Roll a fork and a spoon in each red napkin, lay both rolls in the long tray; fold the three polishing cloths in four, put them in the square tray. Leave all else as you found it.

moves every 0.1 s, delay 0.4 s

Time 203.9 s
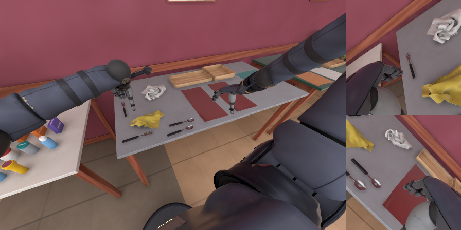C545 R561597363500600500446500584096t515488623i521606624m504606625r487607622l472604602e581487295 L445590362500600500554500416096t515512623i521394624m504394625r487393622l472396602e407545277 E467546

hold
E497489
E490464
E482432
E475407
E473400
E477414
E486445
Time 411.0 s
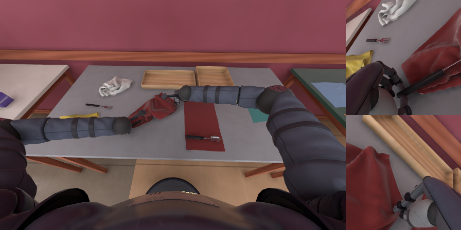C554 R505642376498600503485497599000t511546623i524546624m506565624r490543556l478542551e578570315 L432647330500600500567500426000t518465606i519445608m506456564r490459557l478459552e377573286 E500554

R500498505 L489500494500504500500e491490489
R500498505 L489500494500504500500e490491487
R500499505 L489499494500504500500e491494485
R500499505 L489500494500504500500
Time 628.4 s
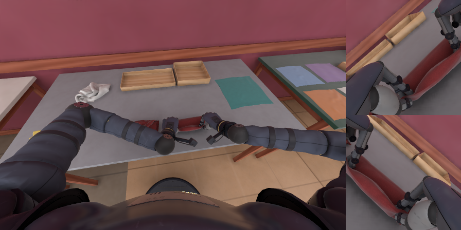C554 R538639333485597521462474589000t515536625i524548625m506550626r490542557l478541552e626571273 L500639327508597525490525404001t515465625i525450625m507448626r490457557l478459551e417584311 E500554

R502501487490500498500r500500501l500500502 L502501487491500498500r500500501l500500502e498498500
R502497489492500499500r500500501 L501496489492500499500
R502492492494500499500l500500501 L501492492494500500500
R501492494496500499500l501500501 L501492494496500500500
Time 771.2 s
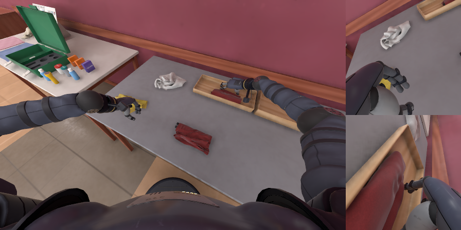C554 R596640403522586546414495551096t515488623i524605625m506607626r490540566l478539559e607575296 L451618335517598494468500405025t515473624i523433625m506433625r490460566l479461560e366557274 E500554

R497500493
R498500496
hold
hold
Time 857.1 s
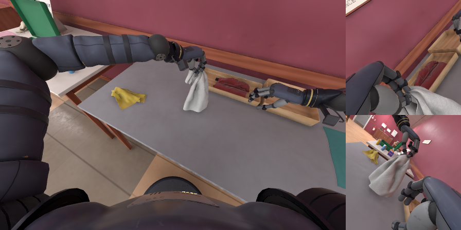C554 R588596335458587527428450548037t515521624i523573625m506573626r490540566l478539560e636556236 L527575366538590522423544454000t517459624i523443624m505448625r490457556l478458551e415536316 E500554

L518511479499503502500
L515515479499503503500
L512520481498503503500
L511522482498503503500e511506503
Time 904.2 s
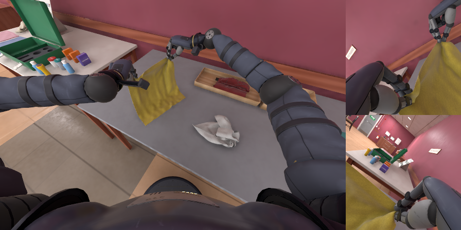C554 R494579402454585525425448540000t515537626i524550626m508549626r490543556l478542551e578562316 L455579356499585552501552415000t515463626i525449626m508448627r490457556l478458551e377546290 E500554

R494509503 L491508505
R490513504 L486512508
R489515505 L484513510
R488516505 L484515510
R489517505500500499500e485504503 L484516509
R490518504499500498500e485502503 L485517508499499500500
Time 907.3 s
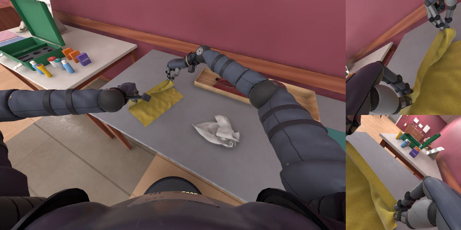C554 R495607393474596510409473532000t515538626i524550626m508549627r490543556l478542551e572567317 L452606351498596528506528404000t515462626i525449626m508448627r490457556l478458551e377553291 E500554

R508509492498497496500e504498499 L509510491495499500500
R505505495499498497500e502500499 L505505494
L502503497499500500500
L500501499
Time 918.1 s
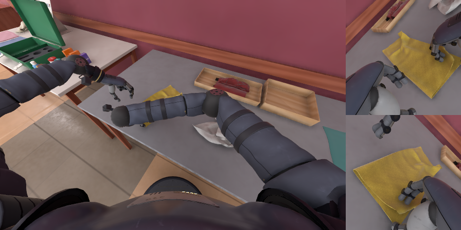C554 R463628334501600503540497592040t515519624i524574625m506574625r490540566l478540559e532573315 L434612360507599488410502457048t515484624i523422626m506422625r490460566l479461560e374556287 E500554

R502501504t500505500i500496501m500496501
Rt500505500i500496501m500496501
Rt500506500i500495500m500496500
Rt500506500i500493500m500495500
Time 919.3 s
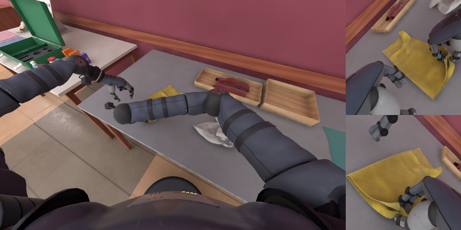C554 R464628336501600503540497592007t515534625i524555625m506558625r490540566l478540559e534573316 L434612360507599488410501457048t515484624i523422626m506422625r490460566l479461560e374556287 E500554

R500501500t500508498m500497498r500500499
R500498500t501513496i498496498m500495497r500500497l501500498
R501494500t501514496i498495498m500494498
R501491500502499502500r500500497l501500497
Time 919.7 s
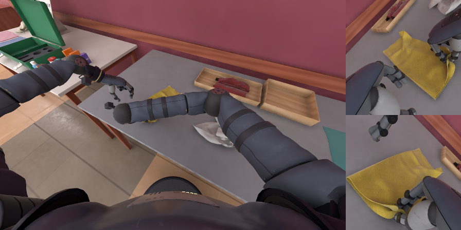C554 R464628336501600503540497592001t515536625i525550625m506554626r490540566l478540559e534573316 L434612360507599488410501457048t515484624i523422626m506422625r490460566l479461560e374556287 E500554

R501490499504499504500r500500497
R502492499505499506500l501500498
R502495498507498507500r500500497l500500498
R501497498508497507500l500500498e513506501
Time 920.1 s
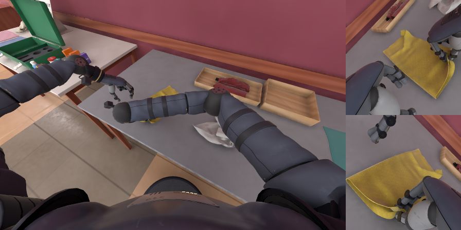C554 R464626336501600503540497592000t514539625i524550626m506553625r490540563l479540558e534573316 L434612359507599488410501457048t515484624i523422626m506422625r490460566l479461560e374556287 E500554

R501498499508498508500r500501497l500500498e513512499
R501498499508498508500l500501498
R501497498508498508500r500501498l500501498e512512498
R502497499508498508500r500501498l500501498
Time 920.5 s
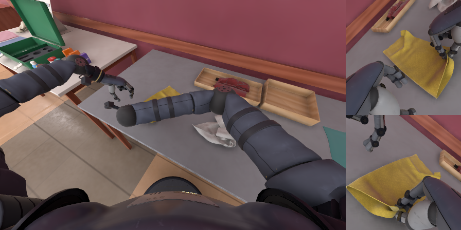C554 R464623336492599512538492592000t514539625i524550626m506553625r490540560l479540555e538572317 L434612360507599488410502457048t515484624i523422626m506422625r490460566l479461560e374556287 E500554

R502498499508498507500
R501498499506498505500r500501499l500501499
R500499499503499503500r500502499
hold
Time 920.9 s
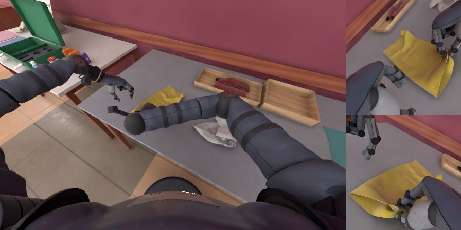C554 R464622336479595524536485592000t514539625i524550626m506553625r490541557l478541552e544577316 L434611360507599488410502457048t515484624i523422626m506422625r490460566l479461560e374556287 E500554

hold
L503503497501498501500t500499500i500502500m500502500
L506507494502497501500
L508509491503496502500
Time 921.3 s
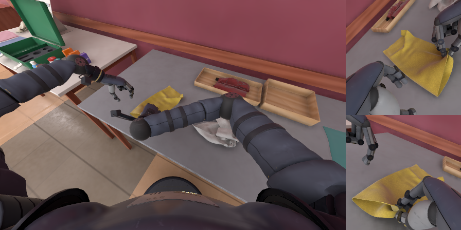C554 R464621336472591530535480592000t514539625i524550626m506553625r490542556l478542551e547578316 L434611360507599488410501457048t515484624i523422626m506422625r490460566l479461560e374556287 E500554

L509511489504495502500t500499500
L511511488504494502500
L511512488504494502500
L511511489504495502500
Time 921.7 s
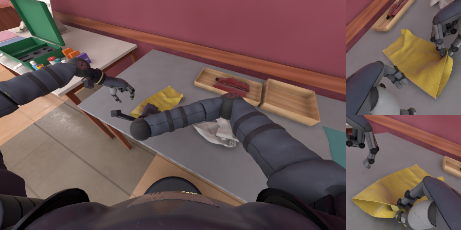C554 R464621336472591530535480592000t514539625i524550626m506553625r490543556l478542551e547578316 L435614358506599490411501454046t515484624i523423626m506423625r490460566l479461560e373556286 E500554

L510512489504495502500
L509513491503496501500e498498497
L507515493502498501500
L504513497
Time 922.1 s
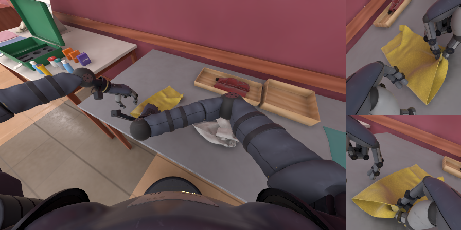C554 R464621336472591530535480592000t514539625i524550626m506553625r490543556l478542551e547578316 L440619353504600497415501447045t515483624i523423626m506423625r490460566l479461560e370556282 E500554

L502509499
L501504500
hold
hold
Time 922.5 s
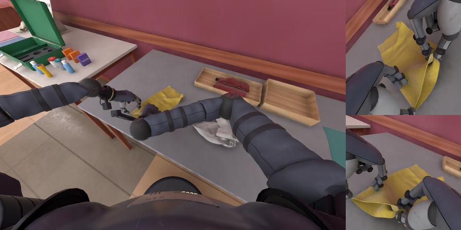C554 R464621336472591530535480592000t514539625i524550626m506553625r490543556l478542551e547578316 L443625350502600501418502443045t515483624i523423626m506423625r490460566l479461560e370556281 E500554

hold
hold
hold
L500499501
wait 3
L500504500
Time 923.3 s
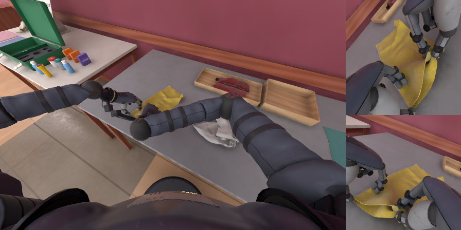C554 R464621336472591530535480592000t514539625i524550626m506553625r490543556l478542551e547579316 L443627350502600501418502443045t515483624i523423626m506423625r490460566l479461560e370557281 E500554

L500507500
L500505499
L500502499
L500501499500499500500
hold
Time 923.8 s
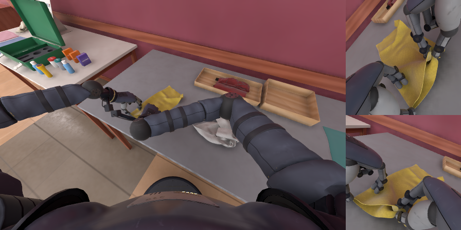C554 R464621336472591530535480592000t514539625i524550626m506553625r490543556l478542551e547579316 L443627350502600501418502443045t515483624i523423626m506423625r490460566l479461560e370557281 E500554

L500501500500500500500
Li501500500
hold
Lt500496500i500505500m500504500
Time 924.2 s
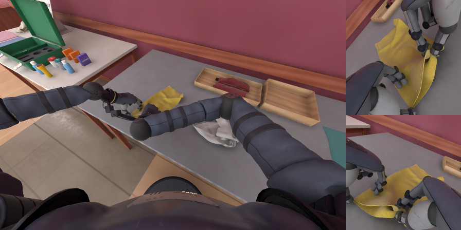C554 R464621336472591530535480592000t514539625i524550626m506553625r490543556l478542551e547579316 L443628350502600501418502442045t515483624i523423626m506424625r490460566l479461560e370558281 E500554

L501501501t500495500i500506500m500505500
L502501502t500495500i500506500m500505500
L503501502t500495500i500506500m500505500
L503501502t500495500i500506500m500505500
L503501502t500495500i500506500m500505500
L503501502t500495500i500506500m500505500
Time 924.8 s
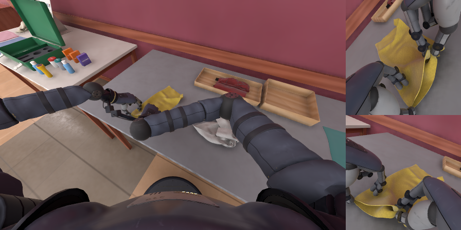C554 R464621336472591530535480592000t514539625i524550626m506553625r490543556l478542551e547579316 L444628350502600501418502442039t515481625i524427626m506427625r490460566l479461560e370558282 E500554

L503501502t500495500i500506500m500505500
L503501501t500495500i500507500m500505500
Lt500495500i500507500m500505500
L500501500t500495500i500507500m500505500
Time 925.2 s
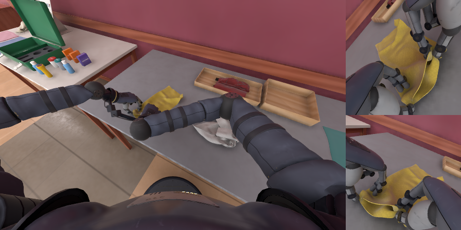C554 R464621336472591530535480592000t514539625i524550626m506553625r490543556l478542551e547579316 L445628351502600501418502442027t515476625i524434626m506433625r490460566l479461560e371558283 E500554

Lt500494500i499507500m500505500
Lt500494500i499508499m500505500
Lt500494500i499508498m500505500
Lt499493499m500506499
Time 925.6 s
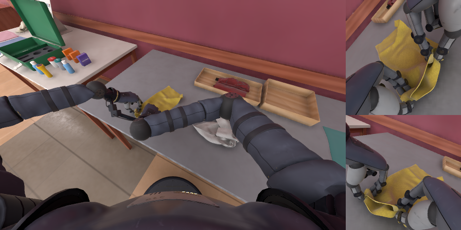C554 R464621336472591530535480592000t514539625i524550626m506553625r490543556l478542551e547579316 L446628352502600501418502442014t515470625i524442626m506439625r490460566l479461560e372558284 E500554

Lt499497499m500506499
Lm500507499
L500502500t500490498m499503499
Lt500485496i498505498m499504497r500500498l500499498
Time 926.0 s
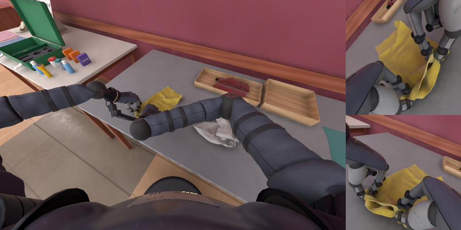C554 R464621336472591530535480592000t514539625i524550626m506553625r490543556l478542551e547579316 L446628352502600501418502442004t516466625i524448626m507444626r490460566l479461560e372558284 E500554

Lt501483495i498506498m499504497r500500497l501500497
L500499500t500484495m499505497l501499497
L500495500r500500497l501499497
L500491501499500499500r500500497
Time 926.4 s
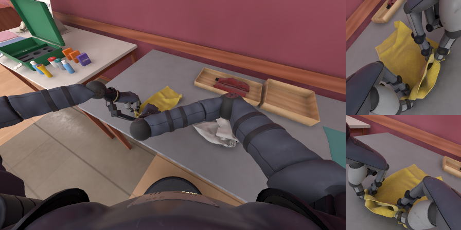C554 R464621336472591530535480592000t514539625i524550626m506553625r490543556l478542551e547579316 L446628352502600501418502442003t515467626i524450626m507448626r490460566l479461560e372558284 E500554

L500489500499501498500l500500498
L498490500497503497500r500500497l500500498
L497492501495504495500l500500498
L496494502494505493500r499499497l500499498
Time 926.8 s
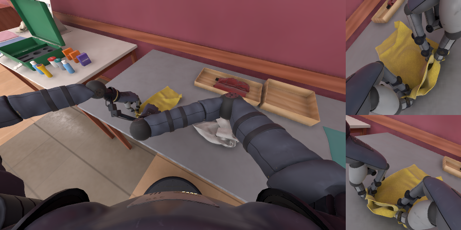C554 R464621336472591530535480592000t514539625i524550626m506553625r490543556l478542551e547579316 L446627351502600501418502442001t516464625i524449626m506447626r490460562l479460556e372558283 E500554

L496494501494505493500l500499498
L496494501495505493500
L497494501495505494500r500499499l500499499
L498495501496504495500
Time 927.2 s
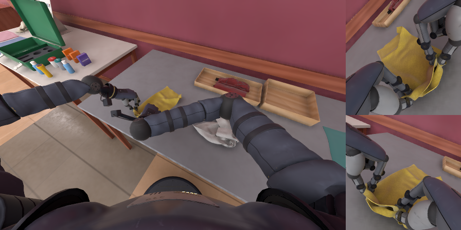C554 R464621336472591530535480592000t514539625i524550626m506553625r490543556l478542551e547579316 L445623352507600496417504445001t516464625i524449626m506447626r491460559l479460553e371557283 E500554

L499497501497502496500r500498499
L499499500498501498500
hold
hold
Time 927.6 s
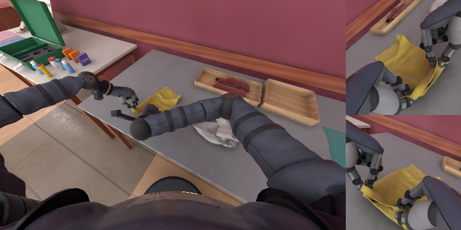C554 R464621336472591530535480592000t514539625i524550626m506553625r490543556l478542551e547579316 L444620352516598487413508451001t516464625i524449626m506447626r490459557l478459552e372560284 E500554

hold
R501495500501499499500 L501496501501500499500
R502491501501499497500 L502492502502500498500
R502487502500499496500 L502488502503499497500
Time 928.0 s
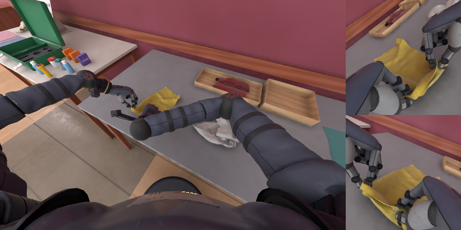C554 R464621336472591530535480592000t514539625i524550626m506553625r490543556l478542551e547579316 L444620352520597484412510453001t516464625i524449626m506447626r490457556l478458551e372561284 E500554

R502485501500499495500 L502486502503499496500e497496496
R502484501501499494500 L502486503503499495500e497496496
R502484501501499494500 L503486503503499495500
R503484501500499494500 L503486503503499496500
